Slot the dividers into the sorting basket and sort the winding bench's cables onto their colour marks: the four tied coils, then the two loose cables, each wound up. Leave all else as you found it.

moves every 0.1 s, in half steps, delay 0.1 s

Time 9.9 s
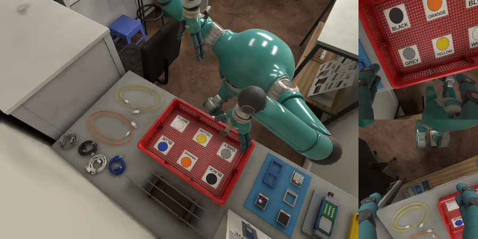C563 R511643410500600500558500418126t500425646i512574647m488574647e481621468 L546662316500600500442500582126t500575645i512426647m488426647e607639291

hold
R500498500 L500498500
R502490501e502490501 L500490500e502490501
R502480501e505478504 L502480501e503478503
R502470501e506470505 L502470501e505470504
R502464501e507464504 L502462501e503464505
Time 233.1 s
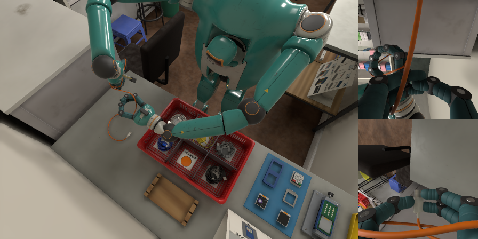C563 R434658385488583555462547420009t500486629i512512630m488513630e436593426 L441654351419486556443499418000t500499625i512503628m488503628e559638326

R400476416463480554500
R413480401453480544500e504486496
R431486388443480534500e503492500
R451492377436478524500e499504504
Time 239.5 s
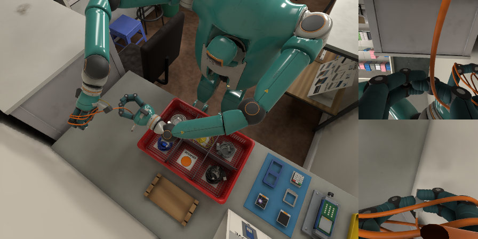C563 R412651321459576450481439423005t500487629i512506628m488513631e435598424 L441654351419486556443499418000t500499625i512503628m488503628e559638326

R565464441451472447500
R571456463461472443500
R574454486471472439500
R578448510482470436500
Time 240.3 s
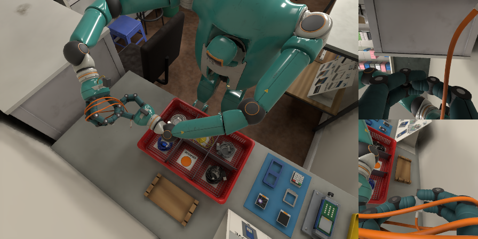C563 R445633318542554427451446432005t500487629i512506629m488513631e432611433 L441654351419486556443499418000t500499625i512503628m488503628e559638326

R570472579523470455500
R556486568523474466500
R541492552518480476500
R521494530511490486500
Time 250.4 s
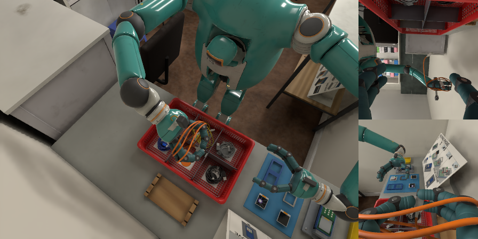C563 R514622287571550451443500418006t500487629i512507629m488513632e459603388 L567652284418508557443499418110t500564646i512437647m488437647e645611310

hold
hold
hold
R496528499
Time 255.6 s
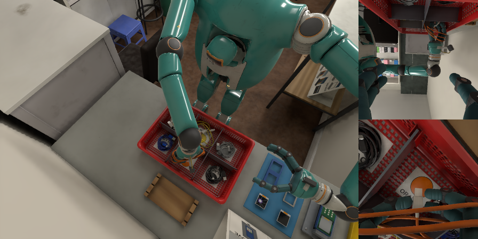C563 R506693301500600500402500482018t500482629i512518630m488517630e491614372 L567652284418508557443499418110t500564646i512437647m488437647e645611310

R499490501
R500492500t500498501
Ri500501500
hold
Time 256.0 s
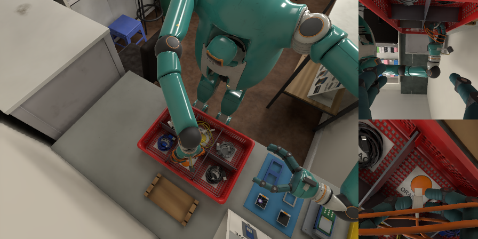C563 R506691302500600500402500482018t500482629i512518631m488517630e490612372 L567652284418508557443499418110t500564646i512437647m488437647e645611310

Ri500500501
Rt500499500i500500501m500500501
Ri500499500
hold
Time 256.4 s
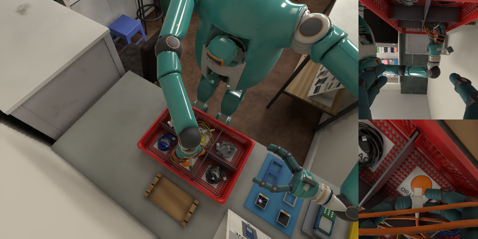C563 R506691302500600500402500482019t500482630i512517631m488517630e490612372 L567652284418508557443499418110t500564646i512437647m488437647e645611310

hold
Rt500502500m500499500
Rt500508505i500497505m500497505
Rt500526509i500495517m500499517
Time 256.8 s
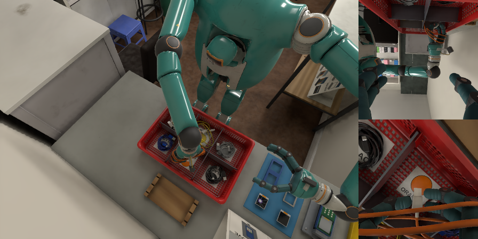C563 R506691302500600500402500482018t500482630i512516631m488517631e490612372 L567652284418508557443499418110t500564646i512437647m488437647e645611310

Rt500541507i500498523m500495522
Rt500551495i500492517m500493518
Ri500493508m500489507
Rt500528485i500493502m500490501
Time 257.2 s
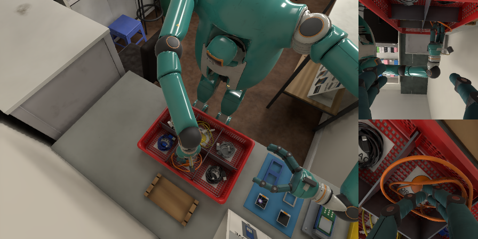C563 R506691302500600500402500482000t500518643i512520655m488521656e490612372 L567652284418508557443499418110t500564646i512437647m488437647e645611310

Rt500517489i500491500m500492499
Rt500513491i500491499m500491499
Rt500513491
Rt500512492i500491499
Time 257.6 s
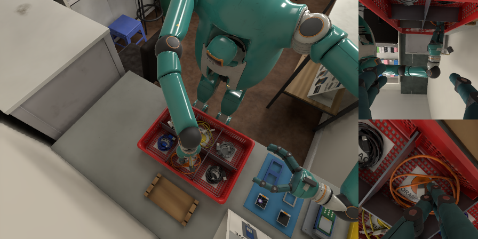C563 R506691302500600500402500482000t500522643i512524658m488524657e490612372 L567652284418508557443499418110t500564646i512437647m488437647e645611310

Ri500490499m500491499
hold
Ri500490499
hold
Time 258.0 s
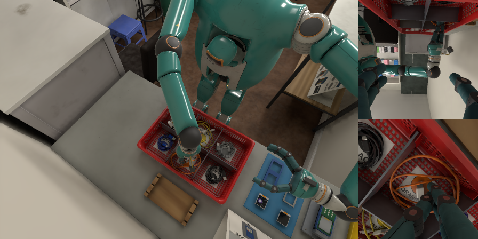C563 R506691302500600500402500482000t500522643i512524658m488524657e490612372 L567652284418508557443499418110t500564646i512437647m488437647e645611310

hold
R500488500
R500472500i500490499e494476500
R499462499e494468500
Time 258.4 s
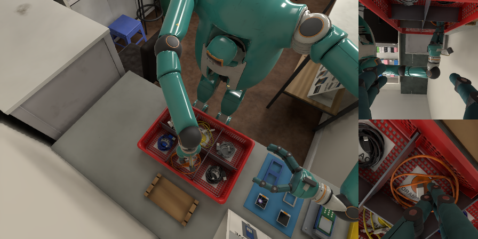C563 R506688301500600500402500482000t500522643i512525658m488524657e490610372 L567652284418508557443499418110t500564646i512437647m488437647e645611310

R500460500e496472501
R501454501i500490499e493472501
R500446500e492466503
R500440506e486458506
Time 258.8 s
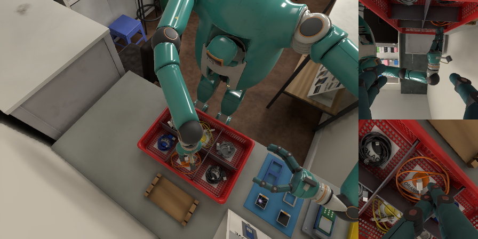C563 R506679301500600500402500482000t500522643i512525658m488524657e489605372 L567652284418508557443499418110t500564646i512437647m488437647e645611310

R496430513
R491428528
R484432547
R480436556
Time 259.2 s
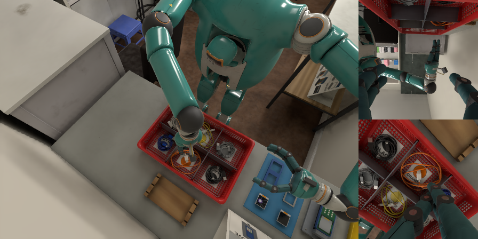C563 R505665306500600500402500482000t500522643i512525658m488524657e483595375 L568652284418508557443499418110t500564646i512437647m488437647e645611310

R479440558
R481450549e457452539
R486464537
R493480521
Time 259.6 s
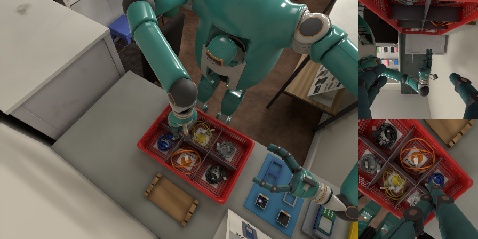C563 R500653317500600499402500482000t500522643i512525658m488524657e471583384 L567652284418508557443499418110t500564646i512437647m488437647e645611310

R497492508
hold
hold
Rt500515490i500488499m500486499
Rt500508495i500493499m500491499
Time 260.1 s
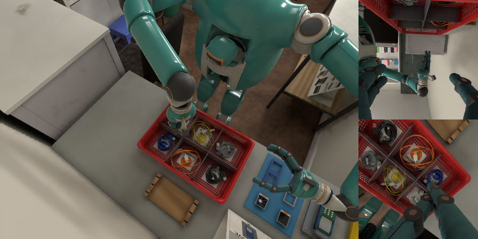C563 R500651319500600500402500482000t500522643i512525658m488524657e469580386 L567652284418508557443499418110t500564646i512437647m488437647e645611310

Rt500481509i500509500m500508500
Rt500449513i500531496m500528496
Rt500419506i500547491m500541493
Rt500417496i500543489m500543490
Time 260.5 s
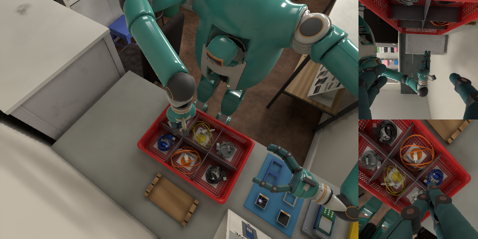C563 R500651319500600500402500482003t500508650i512530658m488527658e469580386 L567652284418508557443499418110t500564646i512437647m488437647e645611310

Rm500533490
Rt500470490i500515492m500518492
Rt500489495i500508496m500511495
Rt500496498
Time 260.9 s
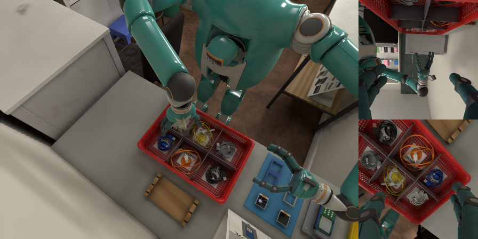C563 R500651319500600500402500482123t500429647i512570649m488569649e469580386 L567652284418508557443499418110t500564646i512437647m488437647e645611310

hold
hold
hold
hold
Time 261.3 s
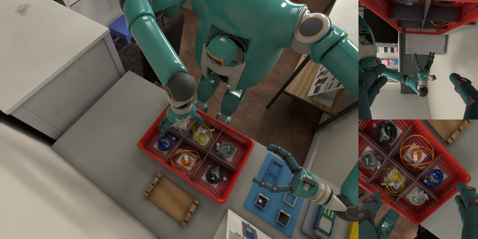C563 R500651319500600500402500482126t500425646i512574647m488573647e469580386 L567652284418508557443499418110t500564646i512437647m488437647e645611310

hold
hold
hold
hold
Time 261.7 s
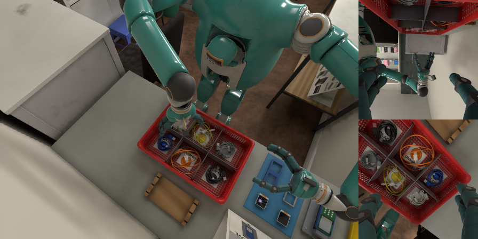C563 R500651319500600500402500482126t500425645i512574647m488574647e469580386 L567652284418508557443499418110t500564646i512437647m488437647e645611310

hold
hold
hold
hold
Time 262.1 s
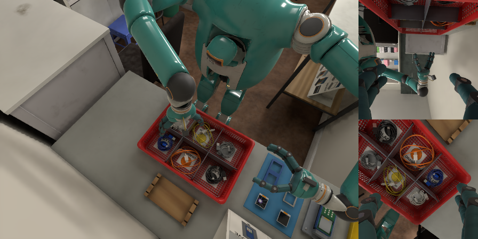C563 R500651319500600500402500482126t500425645i512574647m488574647e469580386 L567652284418508557443499418110t500564646i512437647m488437647e645611310

done
